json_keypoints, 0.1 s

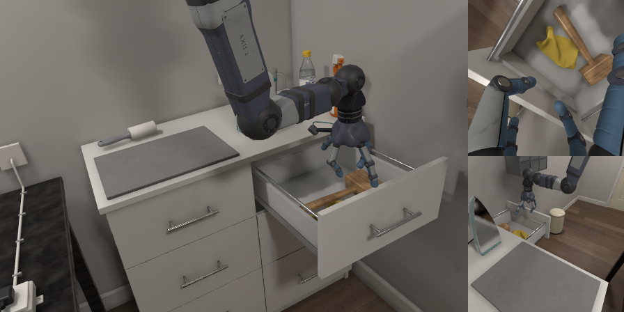R -134 -334 854, -2 -7 -100, -51 -86 7, 50, tips 0 -33 147, 115 0 128, 0 33 146, -90 0 145. Base. Camera -411 496 1359, 56 -69 -46, -80 -58 -11
{"arm": {"points": [-130.9, -325.6, 973.3, -116.0, -303.6, 851.2, -151.5, -363.8, 856.1], "thumb": [0.0, -33.2, 146.5], "index": [115.4, 0.0, 127.9], "middle": [-0.2, 32.8, 146.3], "ring": [-90.2, 0.0, 144.7]}, "base": [0.0, 0.0, 0.000]}

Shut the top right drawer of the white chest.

{"arm": {"points": [-176.7, -299.3, 973.8, -162.7, -274.1, 852.2, -197.4, -334.7, 855.7], "thumb": [0.0, -32.8, 146.9], "index": [115.2, 0.0, 128.0], "middle": [-0.2, 32.1, 146.2], "ring": [-89.9, 0.0, 144.8]}}
